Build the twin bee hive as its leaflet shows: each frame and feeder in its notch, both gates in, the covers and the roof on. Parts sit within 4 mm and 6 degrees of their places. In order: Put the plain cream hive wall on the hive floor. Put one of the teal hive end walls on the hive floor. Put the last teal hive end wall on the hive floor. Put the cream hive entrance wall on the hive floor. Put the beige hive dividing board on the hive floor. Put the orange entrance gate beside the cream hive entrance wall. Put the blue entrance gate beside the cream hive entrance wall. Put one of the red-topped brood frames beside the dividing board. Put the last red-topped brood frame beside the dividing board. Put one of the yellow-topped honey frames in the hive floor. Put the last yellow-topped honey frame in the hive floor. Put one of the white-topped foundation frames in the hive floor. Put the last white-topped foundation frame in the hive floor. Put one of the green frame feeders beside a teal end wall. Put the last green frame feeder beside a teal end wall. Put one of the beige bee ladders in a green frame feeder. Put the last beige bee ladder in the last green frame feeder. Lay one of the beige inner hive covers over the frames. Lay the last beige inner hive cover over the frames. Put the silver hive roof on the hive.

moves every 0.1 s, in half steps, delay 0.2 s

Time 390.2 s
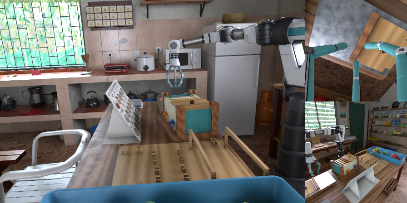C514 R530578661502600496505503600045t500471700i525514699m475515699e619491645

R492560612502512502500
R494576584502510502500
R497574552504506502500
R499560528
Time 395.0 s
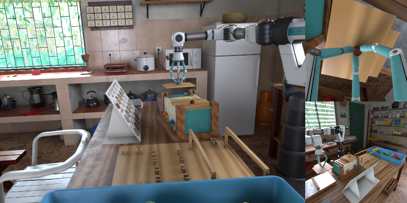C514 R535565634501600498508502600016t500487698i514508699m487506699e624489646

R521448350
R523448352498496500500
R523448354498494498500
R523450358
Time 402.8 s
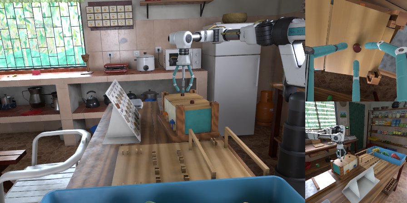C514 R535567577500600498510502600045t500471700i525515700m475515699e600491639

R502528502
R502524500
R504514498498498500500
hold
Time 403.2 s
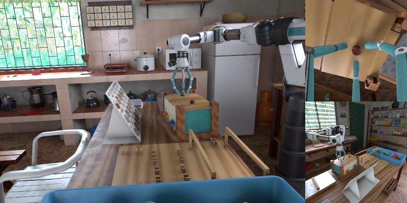C514 R535572578503600493503507600045t500471700i525515700m475515699e601491639

hold
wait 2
Rt500506500i495497500m505497500
Rt500511500i490494500m510494500
Rt500512500i489494500m510494500
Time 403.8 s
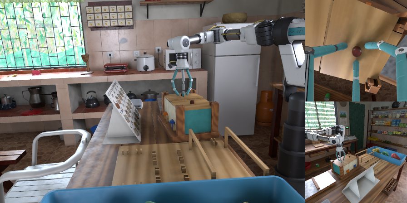C514 R535573578503600492503508600045t500471700i525515700m475515699e601491639

Rt500502499i498499499m502499499
Rt500506498i492495497m507496498
Rt500510497i487492495m512493496
Rt500514496i482490494m517490494
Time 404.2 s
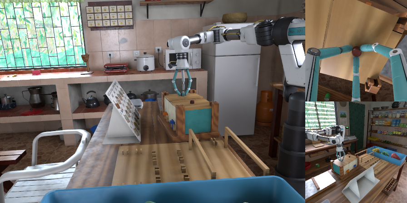C514 R535573578503600492503508600022t500483699i515509700m484509699e601491639

Rt500510497i486492495m512493495
Rt500507498i490494497m509495497
hold
hold
Ri489493496
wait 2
R502496502500498500500
R502496504
R502494506500496500500
R502494506
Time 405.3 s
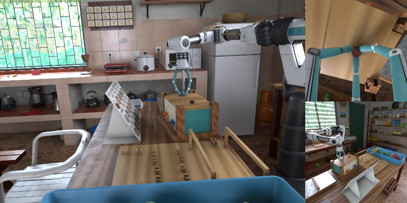C514 R535573578503600492502508600017t500485698i513508699m487507698e601491639

R502498502502498502500
R502502498506500502500
R502504496508500502500
R502506494508500502500
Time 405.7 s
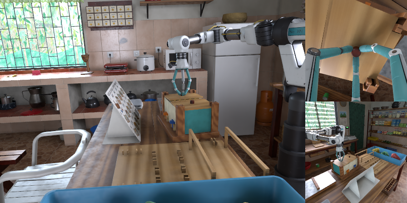C514 R535573579503600493501507600017t500485698i513507699m487507698e602491639

R502504494506500502500
hold
R504500496502500500500
hold
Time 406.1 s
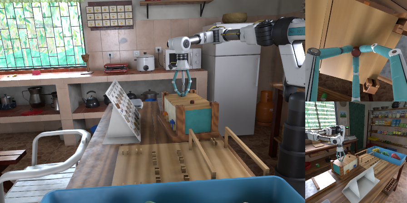C514 R535574579502600496501504600017t500485698i513507699m487507698e600492639

hold
R504496498t500506498i492494497m508496497
Rt500502499i497498499m503499499
R504492498t500499500i501500500m499500500
R502486498t500499500i501501500m499501500
R502470498t500498500i501501500m498501500
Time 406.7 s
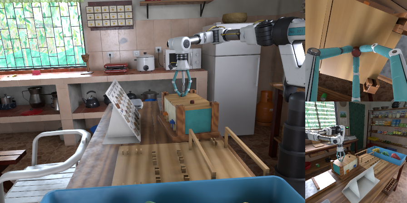C514 R535574578502600497501503600017t500485698i513508699m487508698e600492639

R502456496t500498500i502501500m498501500
R502460496t500494500i505503500m495503500
Rt500490500i509505500m491505500
R502488498t500491501i508504500m493504501
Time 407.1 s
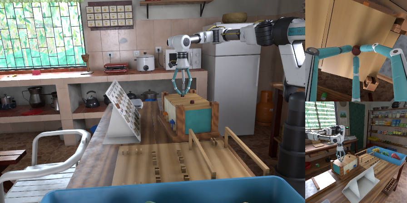C514 R535571578502600497501503600022t500483698i515509699m484509699e600492639

Rm496503501
hold
Rt500499500m499501500
R504494498t500497500i502502500m497501500
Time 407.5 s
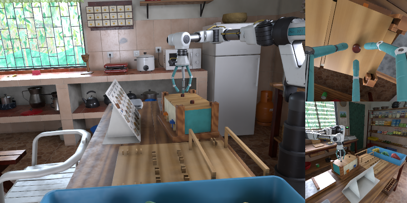C514 R535568578502600497501503600043t500472699i524514699m476514700e600491639

R504478502i503502500m497501500
R504460508m498501500
R501452536
R499460566500498500500
R496486598
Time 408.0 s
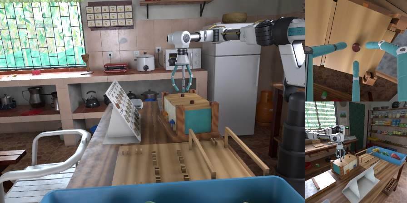C514 R535566579502600497501503600049t500469699i527516699m473515700e601491639

R495512618500498500500
R495532626500498500500
R495540630e556488517
R495542630502498502500e546492513
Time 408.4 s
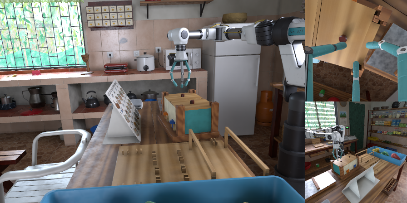C514 R534563591503600497500503600050t500469699i527516699m473515700e608489642

R495542630502496502500e540496511
R495542630
R497544632
R495544630
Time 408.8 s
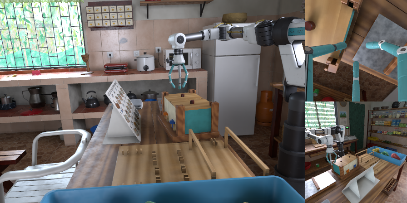C514 R533569612503600497499503600050t500469699i527516699m473516700e615487644

R495546630502498502500
R493546630
R493546630502496502500
R491546630
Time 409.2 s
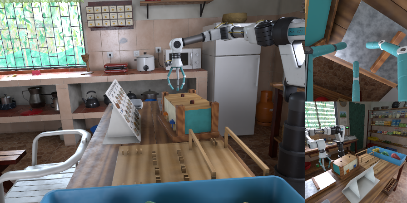C514 R531577632503600497498503600050t500469699i527516699m473516700e619486645

R491546626e464522493
R494554612502498500500e460530491
R496562592e456532489
R501562560e460524489
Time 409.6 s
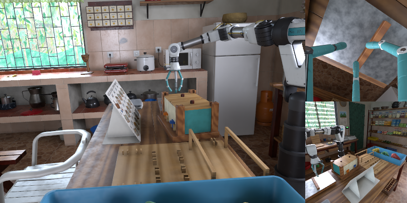C514 R530585653502600497496503600050t500469699i527516699m473516700e616487644

R503554532
R504534512
hold
R502504500500500502500
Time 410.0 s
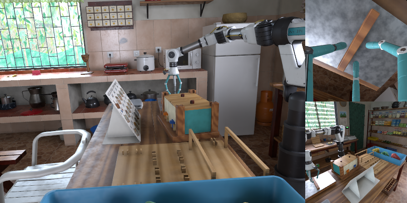C514 R529595665503600497495503600050t500469699i527516699m473516700e611491643

R502498498
hold
hold
R504496496
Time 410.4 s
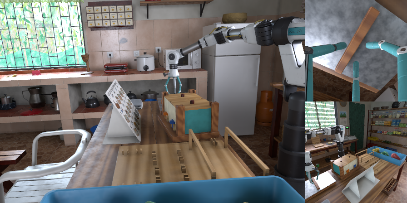C514 R529597666502600497495503600050t500469699i527516699m473516700e611491643

hold
R504506494
R504524492
R504538490
R504546492
R504538494
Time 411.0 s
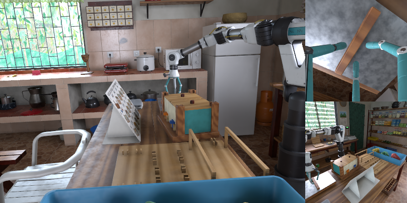C514 R529599665502600497495503600050t500469699i527516699m473516700e610491643

hold
hold
R504500498
hold
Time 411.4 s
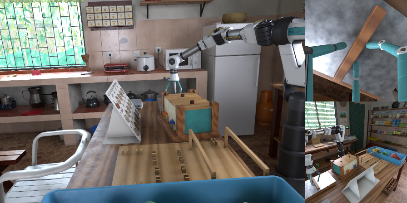C514 R529605665502600497495503600050t500469699i527516699m473516700e608493642

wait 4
R504496494
hold
hold
hold
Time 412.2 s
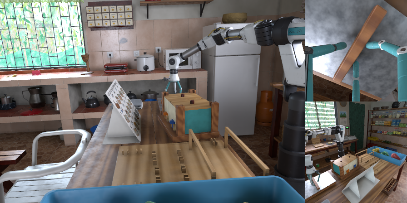C514 R529606665502600497495503600050t500469699i527516699m473516700e608493642

Rt500513500i490494500m510494500
Rt500512501i488493500m512493500
Rt500512500i488492500m513492499
Rt500513499i488491499m513490498
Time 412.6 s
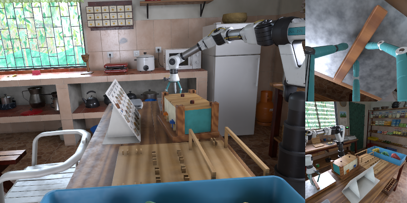C514 R529606665502600497495503600038t500477700i523514700m478514700e608492642

Rt500515498i488488498m513487497
Rt500516498i488485497m512484496
R502496496t500519495i489482494m510481494
Rt500523493i493480494m507479494
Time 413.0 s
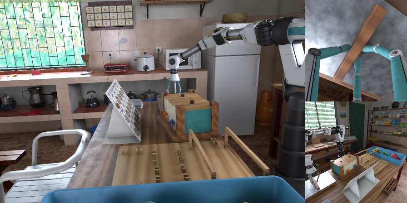C514 R529605665502600497495503600025t500481702i514512702m486512701e608492642

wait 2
R502474494
R502448494t500516494i502496497m498496497
R502414496t500520493i504495496m496494496
R506388498t500524492i506493496m495493496
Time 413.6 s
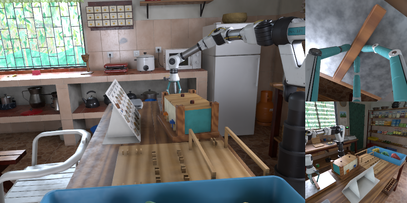C514 R529605665502600497495503600025t500480703i514511701m486511701e608492642

R506370496t500523492i504487497m496487497
R506364496t500523492i502482499m497482499
R506364496t500523492i498480500m501480501e520488504
R506366494e516492502
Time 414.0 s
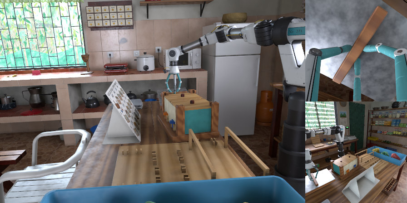C514 R529589665502600497495503600028t500483701i518514698m483514698e614489644

R506370484e510496502
R507372470
R507382450500498500500
R510394432
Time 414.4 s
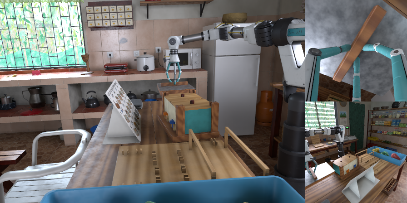C514 R530569663502600497495503600028t500481702i517512701m483512702e618487645

R512410412500496500500
R514426400
R515444386500496498500e500502500
R515458378500496498500
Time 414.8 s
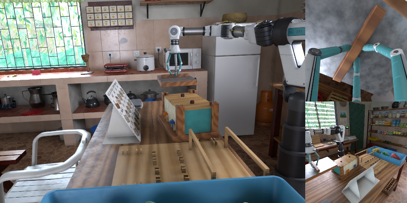C514 R530555655502600498494503600027t500481702i517512701m483512702e621484645

R515470372500494498500
R515476372
R513480374498496500500
R511480374498496500500
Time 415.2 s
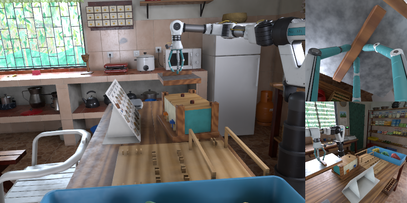C514 R533548635502600499491502600028t500481702i517512701m483512702e622484645

R511480374498496500500
R513478374498494500500e460512491
R515478374e460514491
R515478374498496500500e450518487
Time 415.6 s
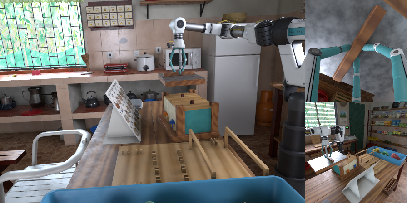C514 R534546615502600498489502599028t500481702i517512701m483512702e619484645

R515478372500496500500
R513478372500496500500
R513478372500494500500
R515480374
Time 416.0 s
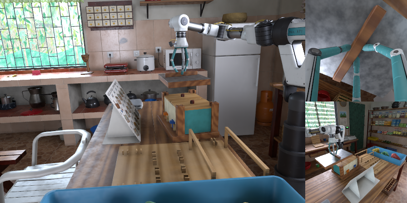C514 R536543596502600498487502599028t500481702i517512701m483512702e611487643

R517482372498494500500
R517486372
R517508378500496500500
R516532392500496500500
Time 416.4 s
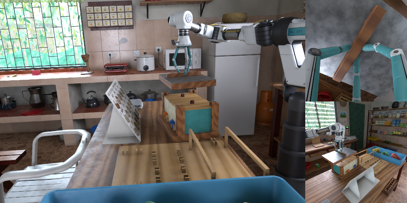C514 R537541576502600498484502599028t500481702i517512701m483512702e599490638

R512550424
R509552456
R506536482
R504518494
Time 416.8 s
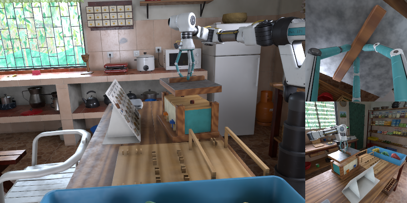C514 R539547560503600499482502598028t500481702i517512701m483511702e588493632

hold
hold
hold
hold
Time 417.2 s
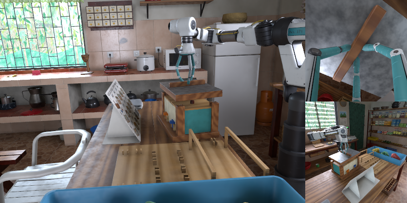C514 R539551559503600498482502598028t500481702i517512701m483511702e587494631

R496494506498500496500
R488496510498498492500
R486504514496498490500
R486508512498498492500
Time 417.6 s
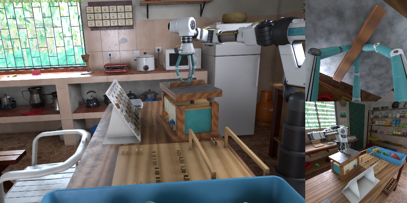C514 R539551559503600498482503598028t500481702i517512701m483511702e587494631

R492508508
R498502502500500498500
hold
R504494498
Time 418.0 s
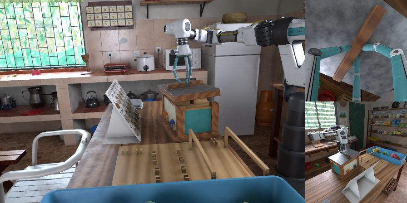C514 R537553561508600497481505598028t500481702i517512701m483511702e587495631

hold
hold
hold
hold
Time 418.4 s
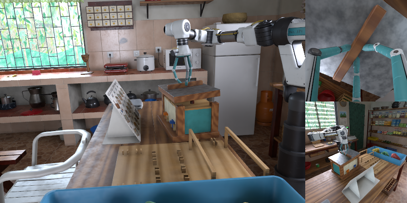C514 R536553561508600497481504598028t500481702i517512701m483511702e586495631

R504496498
R504498498
R504502498
R504504498
R502506498
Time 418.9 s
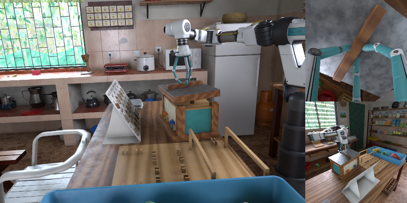C514 R537554561508600497481504598028t500481702i517512701m483511702e587495631

R502506498
R502506498
R504506498
R504502496
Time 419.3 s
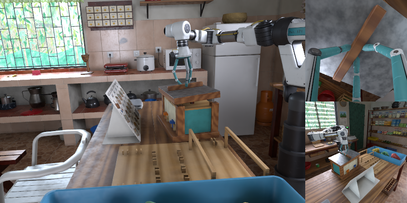C514 R537556561508600497481504598028t500481702i517512701m483512702e587495631

R506498492
R504494488
R504494486
R504496488502500500500
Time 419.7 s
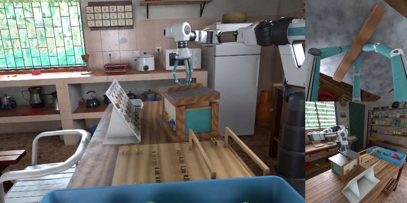C514 R537557561508600497481504598028t500481702i517512701m483512702e587495631

R504500490504500500500
R506502492506500502500
R506504492
R508502496504500502500
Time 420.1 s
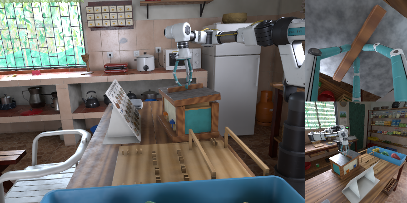C514 R537558560508600498481504598028t500481702i517512701m483511702e585496630

R510498498
R512494502502500500500
R514494502
R514498502500500504500
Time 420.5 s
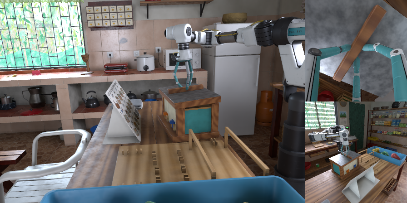C514 R537559559507600500481501598028t500481702i517512701m483512702e584497629

R512502502498500508500
R512504500498500510500
R512506500498500510500
R508504498
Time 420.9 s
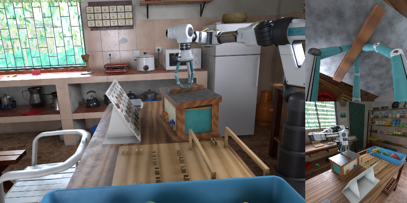C514 R539560560506600500481501598028t500481702i517512701m483512702e586496631

R504504498
R500502498
R500502498
hold
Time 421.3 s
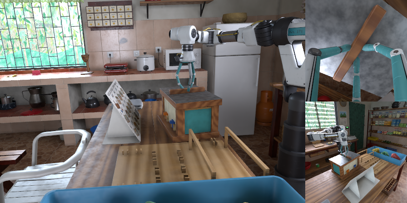C514 R539561560502600500481501598028t500481702i517512701m483512702e589495632

R502496498
R502494498500500502500
hold
hold
